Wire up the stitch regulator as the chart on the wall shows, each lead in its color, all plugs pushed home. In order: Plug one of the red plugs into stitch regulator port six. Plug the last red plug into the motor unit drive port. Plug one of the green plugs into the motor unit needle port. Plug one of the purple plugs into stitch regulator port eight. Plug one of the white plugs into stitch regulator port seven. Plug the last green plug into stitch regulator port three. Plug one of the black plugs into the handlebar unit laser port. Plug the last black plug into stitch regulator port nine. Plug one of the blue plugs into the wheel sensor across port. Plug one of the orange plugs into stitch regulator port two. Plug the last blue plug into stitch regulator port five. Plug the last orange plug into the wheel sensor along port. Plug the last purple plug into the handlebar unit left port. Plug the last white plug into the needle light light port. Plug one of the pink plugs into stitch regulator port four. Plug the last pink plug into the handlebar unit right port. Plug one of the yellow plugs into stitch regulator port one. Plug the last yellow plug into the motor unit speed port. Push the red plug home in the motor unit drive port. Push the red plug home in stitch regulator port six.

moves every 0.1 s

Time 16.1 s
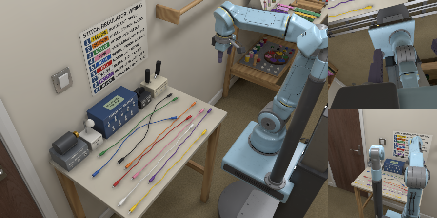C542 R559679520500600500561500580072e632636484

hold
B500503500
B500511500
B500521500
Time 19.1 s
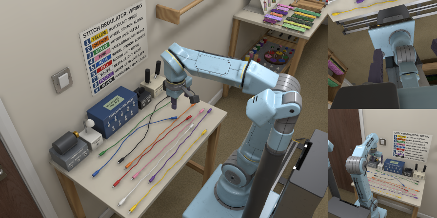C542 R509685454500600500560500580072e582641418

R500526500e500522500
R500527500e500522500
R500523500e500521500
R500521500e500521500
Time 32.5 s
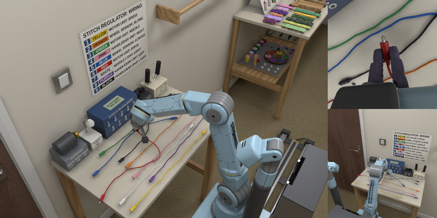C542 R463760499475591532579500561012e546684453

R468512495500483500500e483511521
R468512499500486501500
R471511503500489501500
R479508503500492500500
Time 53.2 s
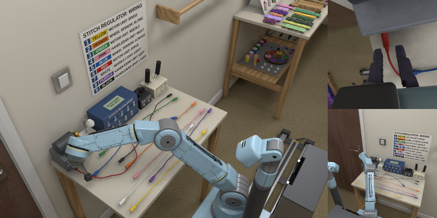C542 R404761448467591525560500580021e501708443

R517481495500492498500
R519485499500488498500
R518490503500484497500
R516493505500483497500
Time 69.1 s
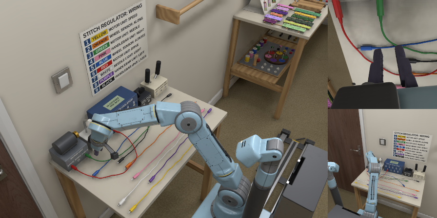C542 R429753459474596512543501590020e523693452

R528492492501484502500
R529494491501484502500
R528494492501484503500
R528495493500484502500
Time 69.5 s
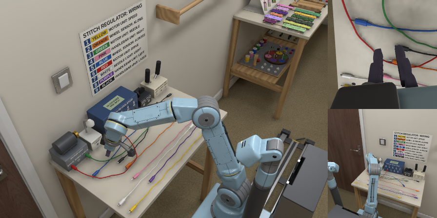C542 R441750455468594506519500598020e538686449

R527497493500484501500
R526500493500483501500
R527501493500483501500
R527501492500484501500
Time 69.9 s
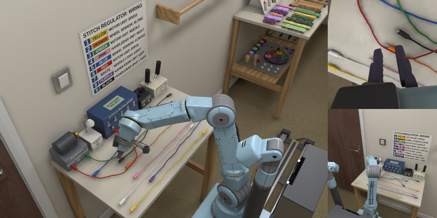C542 R453749451465594498494500600020e550682445

R526502492500484501500
R525504492500483501500
R525505493499483501500
R525505493499483501500
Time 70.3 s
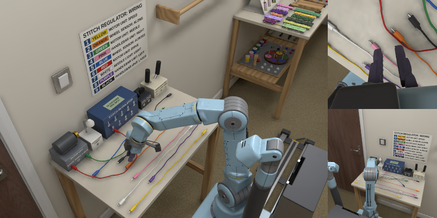C542 R464751448465593489470500595020e559679438

R525505494499484501500
R524506494499483501500
R523507495499483501500
R523508496500483501500
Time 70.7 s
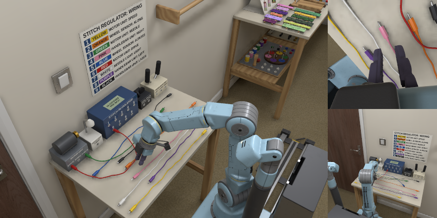C542 R475754445467592479447500585020e564678431

R524509495500484501500
R523511496499484500500
R520511497499485500500
R517510497499486500500
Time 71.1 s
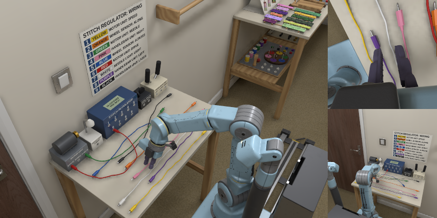C542 R485758443472592471428500570020e567678427

R514509497500488501500
R511508498500491500500
R508505499500494500500
R504503500499496500500
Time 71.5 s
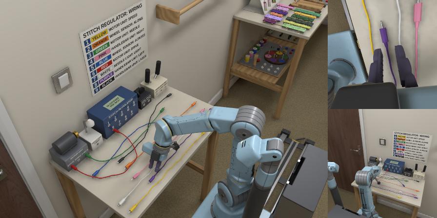C542 R490761442476592468419500559020e567678426

R502502499
hold
hold
hold
hold
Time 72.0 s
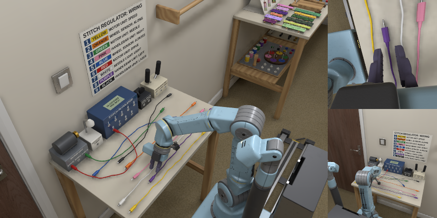C542 R490762442477591466418500557020e567678426

R499501500
R499503499
R499504498
R499505498
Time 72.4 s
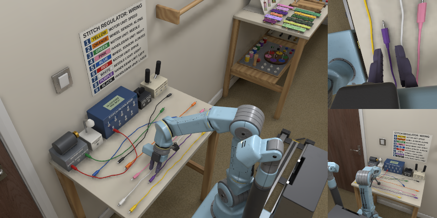C542 R490763441477591466418500557020e567678427

R499505498
R499505498
R499505498
R499506498
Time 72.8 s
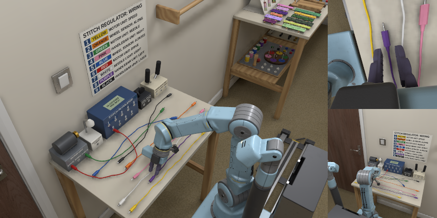C542 R489765440477591466418500557020e566678429

R499505498
R499505499
R499505498
R498505498
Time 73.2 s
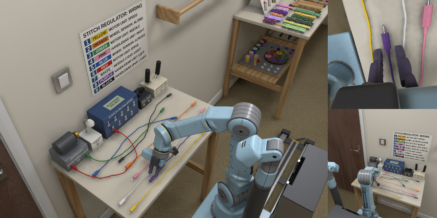C542 R489767440477591466418500557020e565678430

R499505498
R499505498
R499505498
R498505498
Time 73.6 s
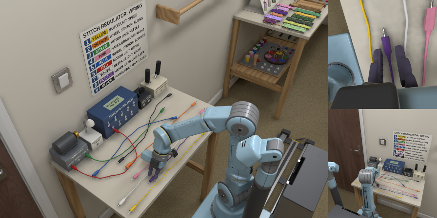C542 R488770439477591466418500557020e564678432

R498505498
R499505499
R499504499
R499502499
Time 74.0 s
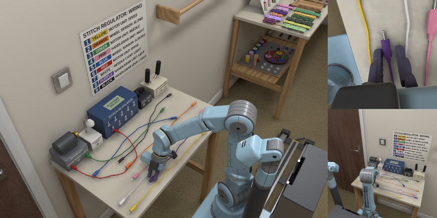C542 R487772438477591466418500557020e563678434

R500501499
hold
hold
R500500500500500500480
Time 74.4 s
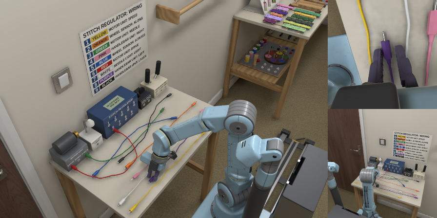C542 R487772438477591467418500557020e563678434

hold
hold
hold
hold
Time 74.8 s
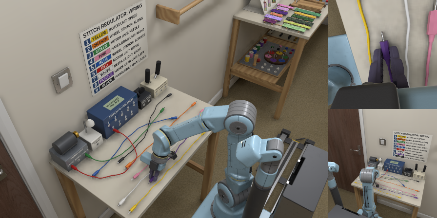C542 R487772438477591467418500557012e563678434

hold
R500496500
R499492499500501500500
R497486500501503500500
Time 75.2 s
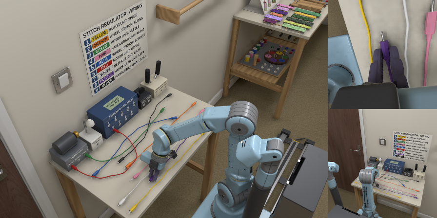C542 R487770438476591467419500558012e563678432

R495481501500506500500
R492480505500509500500
R487481509500512500500
R481483514500514500500
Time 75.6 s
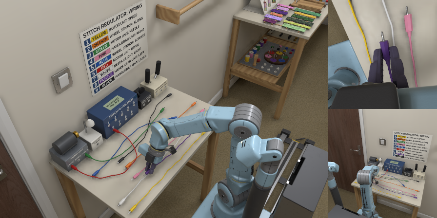C542 R483761441472591471429500570012e566678429

R477485518500515500500
R475488521500517500500
R475490522500517500500
R474492522500516500500
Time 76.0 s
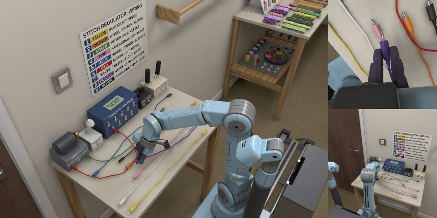C542 R472756450466592479448500586012e562678435

R474494522500517500500
R475496521500517501500e488504521
R477497519500516501500
R480497519500517500500
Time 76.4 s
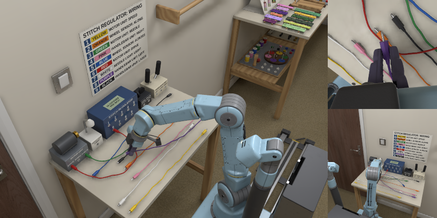C542 R462754459461591488471501596012e556680444

R483498517501517500500
R488500519501517500500
R492501521500517500500
R495502523500516500500
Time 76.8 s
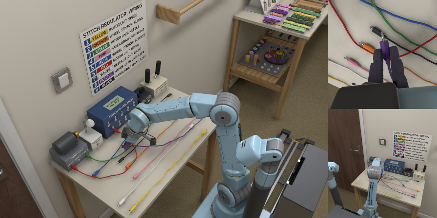C542 R457754468460591498497500600012e552681448

R498502525500516500500
R501503528500517500500
R503503530500517500500
R504503531500517500500
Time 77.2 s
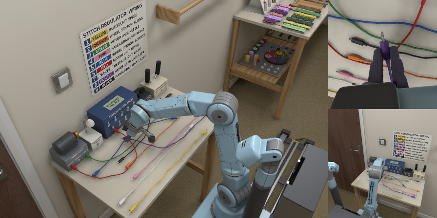C542 R458755481460591508522500598012e551682450

R505504532500517500500
R506505535501517500500
R506506536501516500500
R509510538500515500500
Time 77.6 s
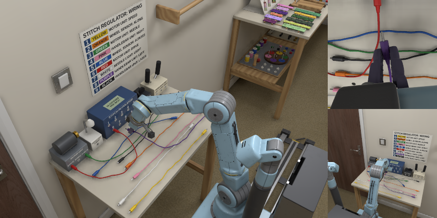C542 R461758496464591518546500589012e549683453

R511514539500514500500
R508516537500512500500
R503517533500509500500
R495513525500505500500
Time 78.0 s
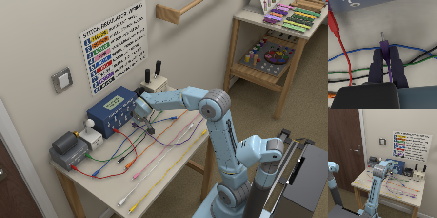C542 R463765511467592523559500581012e545686459

R490509519501503500500
R490505512
R493502507
R496501503
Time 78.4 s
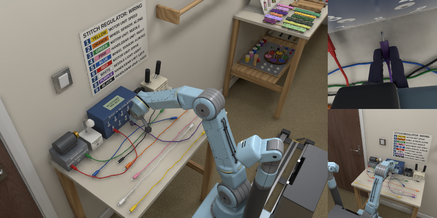C542 R460767516468591525561500580012e541689464

hold
hold
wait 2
R499499502
R498499503
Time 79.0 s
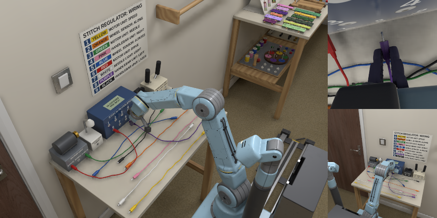C542 R459766517468591525561500580012e540689464

R497500504
R496500504
R496500504
R497500504
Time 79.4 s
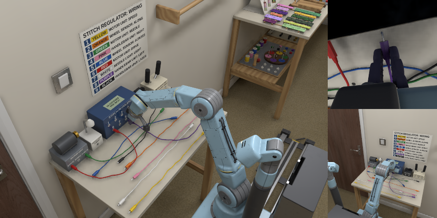C542 R458766518468591525561500580012e539690466

R497500504
R497500503
R497500503
R497501504
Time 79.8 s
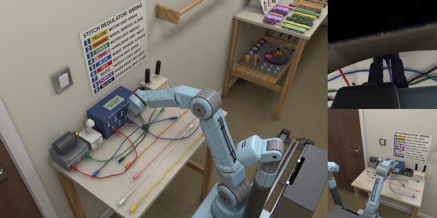C542 R457767519468591524560500580012e538691467

R497501504
R497501504
R497501504
R497500504
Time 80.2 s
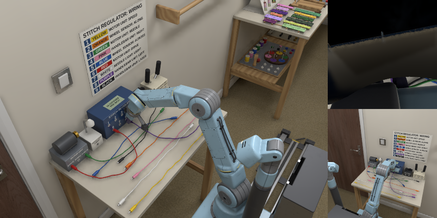C542 R456767520468591524560500580012e537692467

R497500505
R496500505
R495500506
R496500506
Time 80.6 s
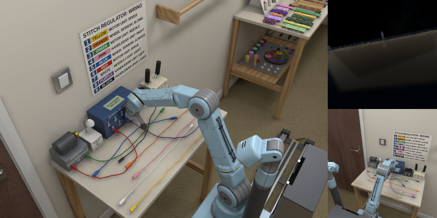C542 R455767521468592524560500580012e536692468

R497500505
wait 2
R499500503
R500500502
R501500501
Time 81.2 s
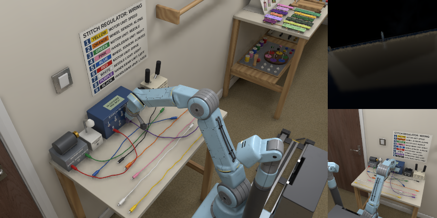C542 R454767521468592524560500580012e536692468

R502500501
hold
hold
hold
R501500500500501500514
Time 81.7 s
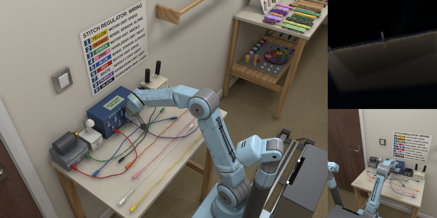C542 R454767521467591525560500580012e537692468

R501500500500501500507
hold
hold
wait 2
R502496499
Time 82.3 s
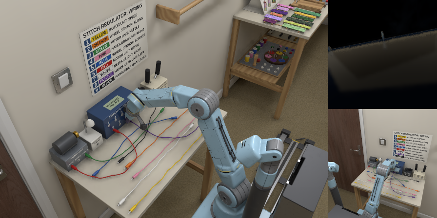C542 R454767521467591525561500579019e537692468

R504492498
R507486496
R510482494
R518480491500502499500
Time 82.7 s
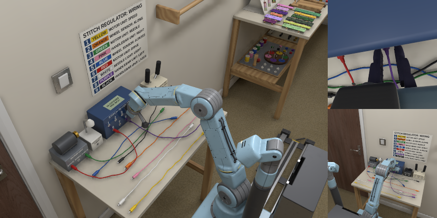C542 R457761519467591525561500579019e540690465

R525481490500506499500
R530484494500511500500
R532488498500515500500
R531491500500517500500
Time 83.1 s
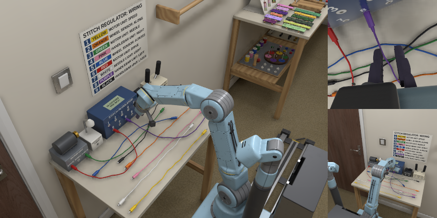C542 R470754516472591530572500569019e548684456

R530493500500517500500
R529495501500517500500
R528497501500517500500
R528496501499517500500
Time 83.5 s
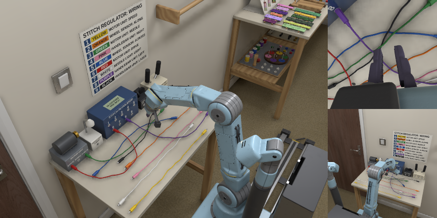C542 R483752516480591536588500548019e554681449

R528496501499517499500
R528498501500517499500
R527500501500517500500
R526501500500517500500
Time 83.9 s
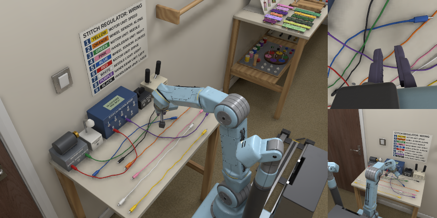C542 R495751516490591539597500524019e558680444

R526502499500517499500
R526502498500517500500
R525504498500517500500
R524505498500517499500
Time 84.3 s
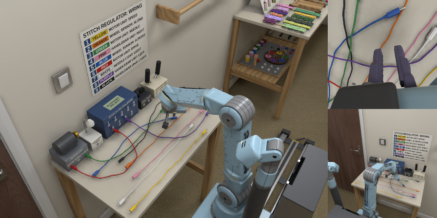C542 R506752515501591541600500498019e561679441

R523506497500517499500
R522506498500518500500
R522508499500518500500
R522509499500517500500
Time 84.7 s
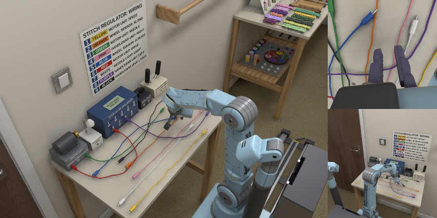C542 R516755514512591539596500471019e563679439

R522510498500516500500
R519509498500515500500
R517510498499514500500
R513509498499512500500
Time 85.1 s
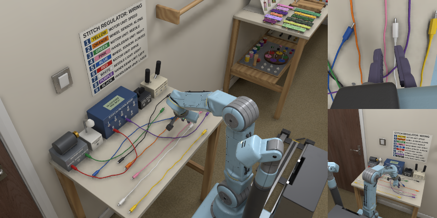C542 R525759513520592535586500450019e564679439

R510507499500509500500
R507505499500506499500
R504503499500504499500
R502502500500502500500
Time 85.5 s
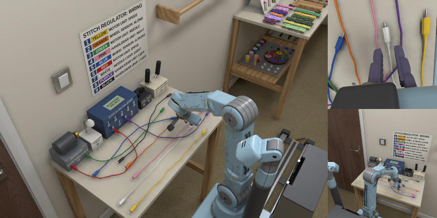C542 R528761513524591533581500441019e563679440

hold
R500500500
hold
hold
R500501500
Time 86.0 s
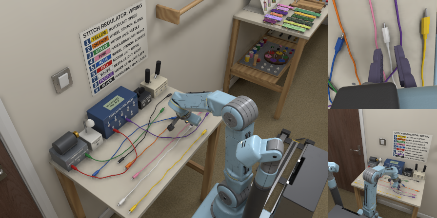C542 R528762513524591532580500441019e563679440

R501503501
R501504502
R501505502
R502505502
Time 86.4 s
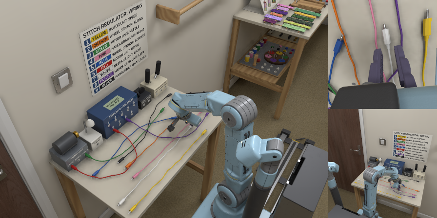C542 R529763513524591532580500441019e563679441

R502505502
R501505501
R501505501
R502505501
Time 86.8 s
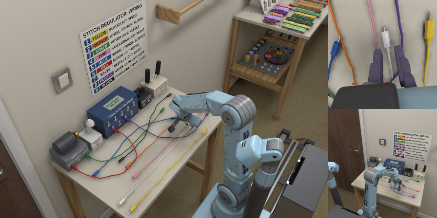C542 R529765514524591532580500441019e562679442

R502505502
R501505502
R501506502
R502505502
